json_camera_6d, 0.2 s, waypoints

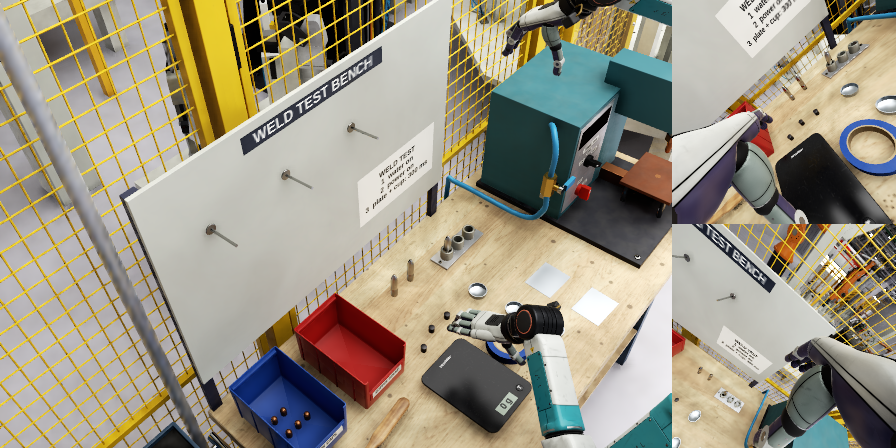R 393 -331 1310, 7 69 72, -73 -46 51, 93, tips 15 -10 122, 21 103 119, 4 105 123, -13 105 119, -28 101 98. L 347 272 1479, 7 70 72, 73 45 -51, 93, tips 14 37 105, 21 -130 99, 4 -132 103, -13 -133 99, -32 -124 77. Camera 2334, -7 -69 -72
{"right": {"position": [0.393, -0.331, 1.310], "rotation": [-0.684, 0.557, -0.471, -0.726, -0.457, 0.515], "gripper": 0.093, "thumb": [0.015, -0.010, 0.122], "index": [0.021, 0.103, 0.119], "middle": [0.004, 0.105, 0.123], "ring": [-0.013, 0.105, 0.119], "little": [-0.028, 0.101, 0.098]}, "left": {"position": [0.347, 0.272, 1.479], "rotation": [0.683, -0.557, 0.473, 0.727, 0.454, -0.515], "gripper": 0.093, "thumb": [0.014, 0.037, 0.105], "index": [0.021, -0.130, 0.099], "middle": [0.004, -0.132, 0.103], "ring": [-0.013, -0.133, 0.099], "little": [-0.032, -0.124, 0.077]}}

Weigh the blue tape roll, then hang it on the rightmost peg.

{"right": {"position": [0.393, -0.331, 1.310], "rotation": [-0.685, 0.556, -0.471, -0.725, -0.457, 0.515], "gripper": 0.093, "thumb": [0.015, -0.010, 0.122], "index": [0.021, 0.103, 0.119], "middle": [0.004, 0.105, 0.123], "ring": [-0.013, 0.105, 0.119], "little": [-0.028, 0.101, 0.098]}, "left": {"position": [0.380, 0.258, 1.517], "rotation": [0.683, -0.558, 0.472, 0.727, 0.456, -0.513], "gripper": 0.093, "thumb": [0.015, 0.037, 0.105], "index": [0.021, -0.131, 0.099], "middle": [0.004, -0.132, 0.103], "ring": [-0.013, -0.132, 0.100], "little": [-0.032, -0.124, 0.077]}}
